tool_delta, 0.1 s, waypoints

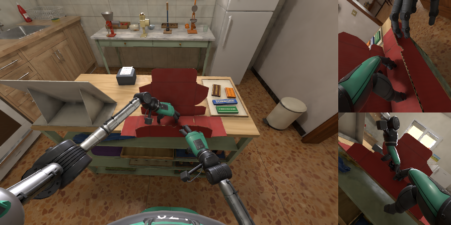R 75 536 318, -19 82 54, -28 -57 77, 80, tips 15 1 125, 24 92 125, 4 102 126, -10 40 66, -21 39 59. L -8 557 454, 0 98 18, -99 2 -11, 79, tips 17 1 124, 25 -93 126, 7 -94 125, -10 -41 66, -22 -39 60. Base. Head 2 45. Camera 1395, 0 73 68, 100 0 0

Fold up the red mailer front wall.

R502494501496500501497t500500500i500499500m502494499r500500500l500499500 L505504518498501499486t504489501i499508501m500500500r500500500l500500500 B500499500 E499500
